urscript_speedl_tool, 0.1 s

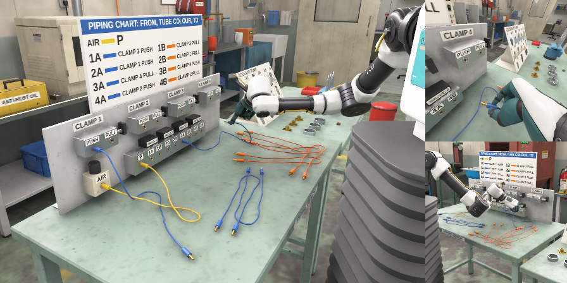R 84 419 1224, -48 86 14, 28 0 96, 0, tips 18 36 124, 16 57 125, 7 45 63, -10 43 56, -22 42 51. Base. Camera 528, 0 38 92, 100 -1 0

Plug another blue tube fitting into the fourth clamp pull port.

speedl(in_tool([0.091, 0.132, -0.054, -0.20, 0.02, 0.37]), a=5)
rq_move(255)
set_thumb([0.000, 0.000, 0.000])
set_index([0.000, 0.000, 0.000])
set_middle([0.000, 0.000, 0.000])
set_ring([0.000, 0.000, 0.000])
set_little([0.000, 0.000, 0.000])
set_base([0.000, 0.000, 0.00])
